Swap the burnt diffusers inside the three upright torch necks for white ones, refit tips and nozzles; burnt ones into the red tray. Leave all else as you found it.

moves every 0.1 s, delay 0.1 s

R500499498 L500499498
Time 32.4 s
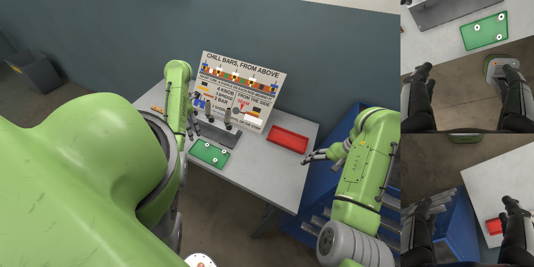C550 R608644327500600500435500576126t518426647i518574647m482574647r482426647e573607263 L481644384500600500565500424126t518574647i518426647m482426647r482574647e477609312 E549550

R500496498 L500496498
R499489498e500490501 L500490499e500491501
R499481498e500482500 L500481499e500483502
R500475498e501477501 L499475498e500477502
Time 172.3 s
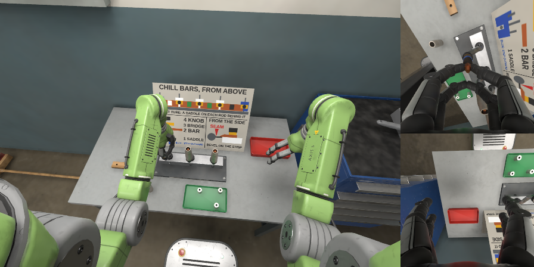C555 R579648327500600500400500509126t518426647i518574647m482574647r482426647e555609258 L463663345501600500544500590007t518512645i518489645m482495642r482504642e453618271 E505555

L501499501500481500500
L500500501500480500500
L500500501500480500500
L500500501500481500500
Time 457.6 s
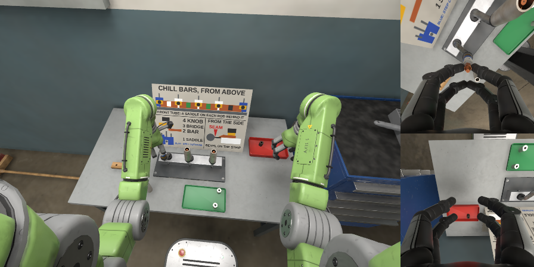C555 R579654336500600501400500508040t518472647i518528647m482528646r482472646e556609265 L453664346500600500549500413010t519513646i518488644m482494643r482506643e451629274 E505555

L499499501500509500500
L499499501500514500500
L499499502501517500500
L499499503501519500500
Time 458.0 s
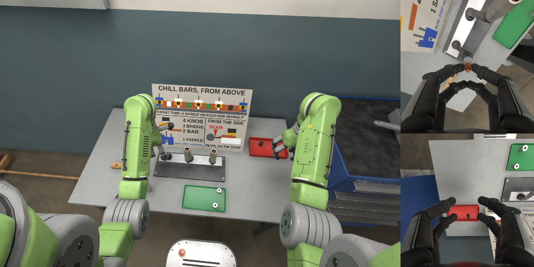C555 R579654336500600501400500508040t518472647i518528647m482528646r482472646e556609265 L453664347500600500534500406010t519513646i518488644m482494643r482506643e451628275 E505555

L499499503500519500500
L499500503500519500500
L499500503500519500500
L500499502500519500500
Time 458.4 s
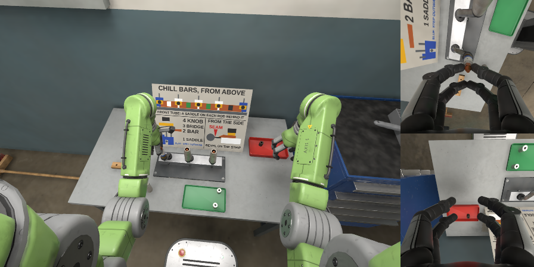C555 R579654336500600501400500508040t518472647i518528647m482528646r482472646e556609265 L453664349500600500506500400009t519513646i518488644m482494643r482506643e451627276 E505555

L500500502500519500500
L501500502500519500500
L501500502500518499500
L501500502500518499500
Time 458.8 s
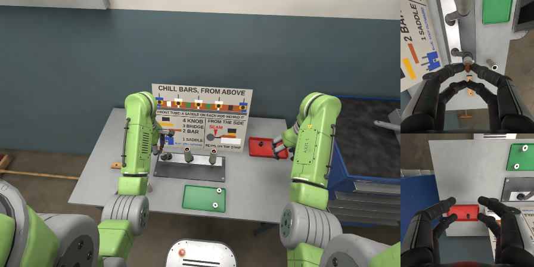C555 R579654336500600501400500508040t518472647i518528647m482528646r482472646e556609265 L453664350500600500477500403009t519513646i518488644m482494643r482506643e451626276 E505555

L501499502501519500500
L502499502501519500500
L501499502500519500500
L502499502500519500500
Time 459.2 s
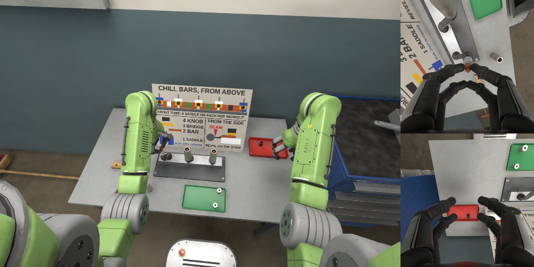C555 R579654336500600501400500508040t518472647i518528647m482528646r482472646e556609265 L453664351500600500450500413009t519513646i518488644m482494643r482506643e451625277 E505555

L502499502500519500500
L502499501500519500500t500490496i500510497m500506498r500494498
L503499501501519500500
L503499501501519500500
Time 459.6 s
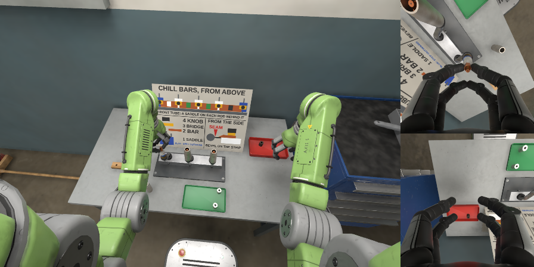C555 R579654336500600501400500508040t518472647i518528647m482528646r482472646e556609265 L454664352500600500427500431009t519513646i518488645m482494643r482506643e451623278 E505555

L503499501500519500500
L503500501500518500500
L503500501500518500500
L503500500500519500500
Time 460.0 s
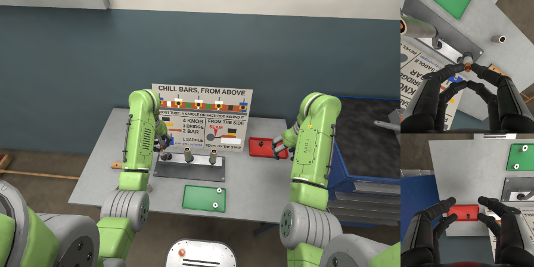C555 R579654336500600501400500508040t518472647i518528647m482528646r482472646e556609265 L456664353500600500411500455009t519513646i518488645m482494644r482506643e452622278 E505555

L503500500500519500500
L503500500500519500500
L503500500500519500500
L503500500500519500500
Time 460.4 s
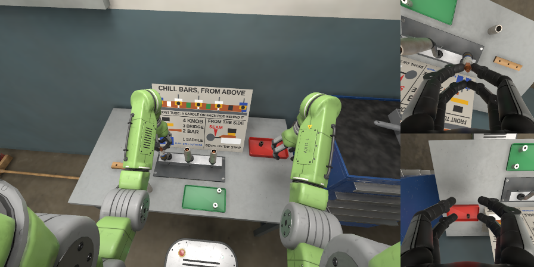C555 R579654336500600501400500508040t518472647i518528647m482528646r482472646e556609265 L457664354500600500402500483009t519513646i518488645m482494644r482506643e452621279 E505555

L503500499500519500500
L503499499501519500500
L503499499501519500500
L503499498500519500500
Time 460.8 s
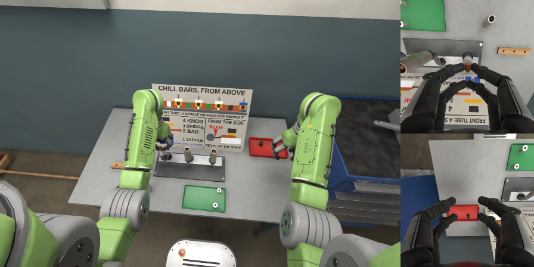C555 R579654336500600501400500508040t518472647i518528647m482528646r482472646e556609265 L458664353500600500401500512009t519513646i518488645m482494644r482506643e452619278 E505555

L503499498500519500500
L503500498500518500500
L502499498500518500500
L502499497500519500500
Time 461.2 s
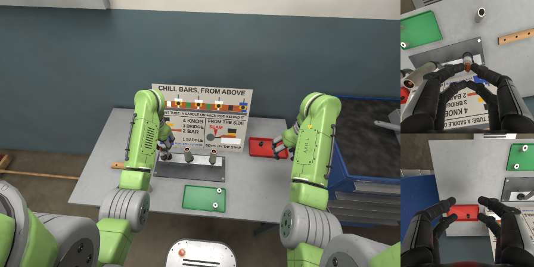C555 R579654336500600501400500508040t518472647i518528647m482528646r482472646e556609265 L460664353500600500408500539009t519513646i518488645m482494644r482506643e453618278 E505555

L502500497500519500500
L502500497500519500500
L502500497500519500500
L502500497500519500500i501511495
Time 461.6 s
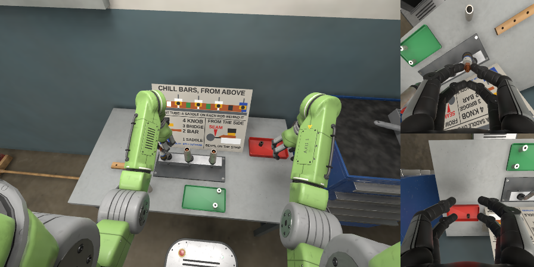C555 R579654336500600501400500508040t518472647i518528647m482528646r482472646e556609265 L461664352500600500424500564009t519513646i518488645m482494644r482506643e453617277 E505555

L502500497500519500500
L501500496500519500500
L501500496500519500500
L501500496500519500500
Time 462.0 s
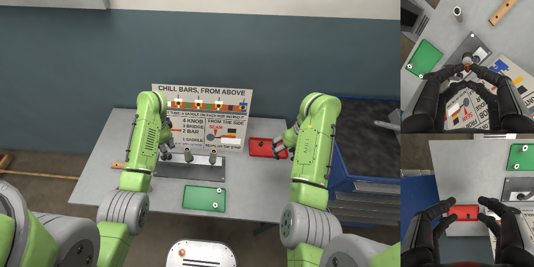C555 R579654336500600501400500508040t518472647i518528647m482528646r482472646e556609265 L462664351500600500445500584009t519512646i518488645m482494644r482506643e453616276 E505555

L501500496500519500500
L501500496500519499500
L500500495500519499500
L500500495500518500500
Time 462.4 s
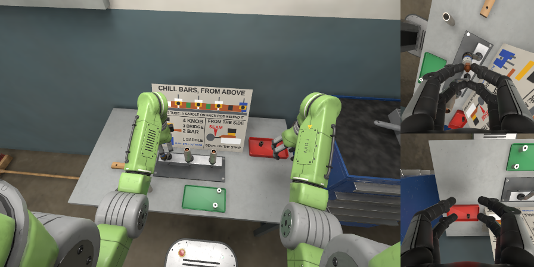C555 R579654336500600501400500508040t518472647i518528647m482528646r482472646e556609265 L462664350500600499472501596009t519512646i518488645m482494644r482506643e453615275 E505555

L500500495500518500500
L500500495500519500500i501511496
L499500495500519500500
L499500496500519500500
